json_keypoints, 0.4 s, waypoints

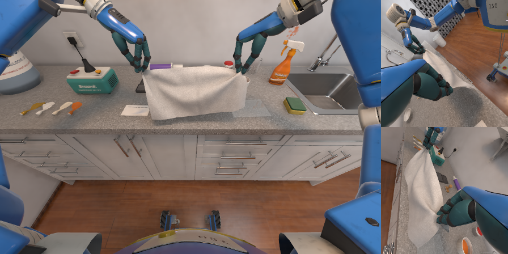R 528 -161 1148, 0 1 -100, 67 74 1, 0, tips 15 42 125, 22 53 126, 5 52 126. L 526 159 1150, 3 1 -100, 13 99 2, 0, tips 12 -46 123, 21 -43 123, 4 -52 128. Base. Head 0 49. Camera 132 0 1325, 66 0 -75, 0 -100 0
{"right": {"points": [527.5, -161.8, 1267.7, 520.8, -168.4, 1147.7, 534.2, -153.6, 1147.8], "thumb": [14.8, 41.5, 125.2], "index": [22.0, 53.0, 126.1], "middle": [4.7, 51.8, 125.7]}, "left": {"points": [522.0, 157.8, 1269.9, 526.8, 169.3, 1150.1, 524.3, 149.4, 1149.8], "thumb": [12.0, -45.8, 123.1], "index": [21.3, -43.3, 123.2], "middle": [4.4, -51.8, 127.6]}, "base": [0.0, 0.0, 0.000], "head": [-0.001, 0.850]}

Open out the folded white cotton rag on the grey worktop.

{"right": {"points": [527.2, -160.8, 1267.4, 521.1, -168.5, 1147.4, 534.5, -153.6, 1147.5], "thumb": [18.8, 73.0, 110.6], "index": [18.9, 31.6, 116.0], "middle": [5.0, 41.5, 119.8]}, "left": {"points": [520.5, 154.8, 1270.4, 527.9, 172.1, 1151.5, 520.6, 153.6, 1150.0], "thumb": [18.8, -71.7, 109.9], "index": [18.7, -29.2, 115.8], "middle": [4.7, -36.6, 119.6]}, "base": [-0.5, 0.3, -0.001], "head": [-0.007, 0.855]}
